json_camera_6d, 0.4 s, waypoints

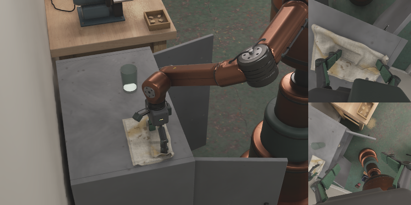R 187 -568 1907, 3 75 66, 53 -57 62, 138. L 15 143 1743, 3 75 66, 32 62 -72, 123. Camera 2177, -3 -75 -67
{"right": {"position": [0.187, -0.568, 1.907], "rotation": [-0.848, -0.335, 0.410, 0.529, -0.575, 0.625], "gripper": 0.138}, "left": {"position": [0.015, 0.143, 1.743], "rotation": [0.948, -0.235, 0.215, 0.317, 0.622, -0.716], "gripper": 0.123}}

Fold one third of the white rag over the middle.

{"right": {"position": [0.187, -0.568, 1.907], "rotation": [-0.849, -0.335, 0.410, 0.528, -0.575, 0.625], "gripper": 0.138}, "left": {"position": [0.016, 0.149, 1.742], "rotation": [0.947, -0.239, 0.213, 0.317, 0.614, -0.723], "gripper": 0.131}}
